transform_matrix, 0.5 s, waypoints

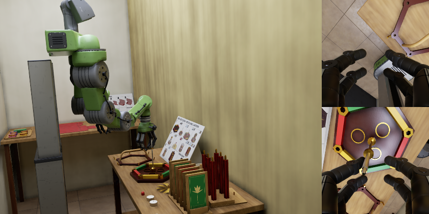R 398 196 162, 0 -1 -100, -92 -40 0, 28, tips 18 -21 146, 18 23 147, -18 23 147, -18 -23 147. L 222 593 200, -1 0 -100, 71 -71 0, 30, tips 18 23 147, 18 -23 147, -18 -23 147, -18 23 147. Base. Camera -53 -1528 642, 30 94 -14, 95 -31 -6
right matrix: 0.400 -0.916 -0.002 0.398 -0.916 -0.400 -0.006 0.196 0.005 0.004 -1.000 0.162; gripper: 0.028; thumb: 0.018 -0.021 0.146; index: 0.018 0.023 0.147; middle: -0.018 0.023 0.147; ring: -0.018 -0.023 0.147
left matrix: 0.708 0.706 -0.005 0.222 0.706 -0.708 -0.005 0.593 -0.007 0.000 -1.000 0.200; gripper: 0.030; thumb: 0.018 0.023 0.147; index: 0.018 -0.023 0.147; middle: -0.018 -0.023 0.147; ring: -0.018 0.023 0.147
base: 0.000 0.000 0.000

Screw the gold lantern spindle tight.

right matrix: 0.998 -0.065 -0.003 0.389 -0.065 -0.998 -0.004 0.180 -0.002 0.004 -1.000 0.163; gripper: 0.029; thumb: 0.018 -0.022 0.146; middle: -0.018 0.022 0.147; ring: -0.018 -0.022 0.147
left matrix: 0.708 0.706 -0.006 0.223 0.706 -0.708 -0.003 0.592 -0.006 -0.002 -1.000 0.200; index: 0.018 -0.023 0.146; middle: -0.018 -0.023 0.146; ring: -0.018 0.023 0.146
